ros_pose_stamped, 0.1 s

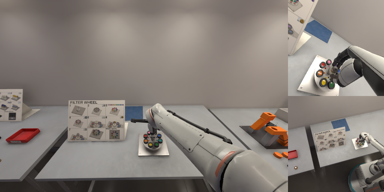R 481 81 107, -2 -2 -100, 98 -19 -2, 32, tips 22 40 177, 34 93 178, 8 93 178, -14 57 91, -30 56 84. Base. Camera 31 154 629, 88 -2 -47, -3 -100 0
pose: {position: {x: 0.4807, y: 0.0806, z: 0.1073}, orientation: {x: 0.771, y: 0.637, z: -0.012, w: 0.000}}
gripper: {position: 0.0322}
thumb: {thumb_x: 0.0217, thumb_y: 0.0397, thumb_z: 0.1767}
index: {index_x: 0.0340, index_y: 0.0932, index_z: 0.1781}
middle: {middle_x: 0.0085, middle_y: 0.0933, middle_z: 0.1779}
ring: {ring_x: -0.0139, ring_y: 0.0572, ring_z: 0.0908}
little: {little_x: -0.0301, little_y: 0.0558, little_z: 0.0844}
base: {forward: 0.0000, left: 0.0000, turn_left: 0.000}

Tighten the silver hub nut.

pose: {position: {x: 0.4821, y: 0.0804, z: 0.1089}, orientation: {x: 0.706, y: 0.708, z: -0.003, w: -0.002}}
thumb: {thumb_x: 0.0219, thumb_y: 0.0399, thumb_z: 0.1767}
index: {index_x: 0.0340, index_y: 0.0932, index_z: 0.1780}
middle: {middle_x: 0.0085, middle_y: 0.0934, middle_z: 0.1778}
ring: {ring_x: -0.0139, ring_y: 0.0572, ring_z: 0.0938}
little: {little_x: -0.0296, little_y: 0.0558, little_z: 0.0847}
base: {forward: -0.0001, left: -0.0001, turn_left: 0.000}
